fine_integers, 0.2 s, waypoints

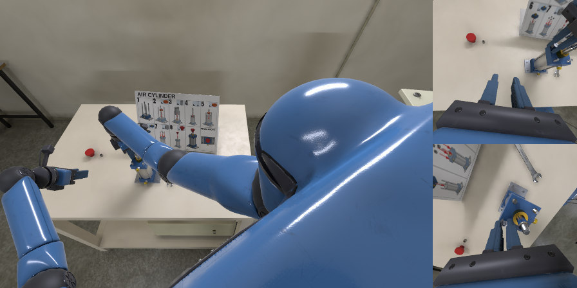R 683 -182 170, 0 0 -100, -98 22 0, 12. L 723 9 207, 31 -48 -82, -84 -54 0, 30. Base. Head -48 52. Camera 81 -56 877, 41 -46 -79, -74 -67 0
68318,-18234,16954,-19601,24550,55,1225,72260,942,20712,24161,-13129,7567,3036,0,0,0,-8389,9076

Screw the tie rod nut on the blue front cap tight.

68668,-18436,17008,-13012,28588,57,10,72247,922,20724,24162,-13132,7568,3036,5,13,3,-8372,9078
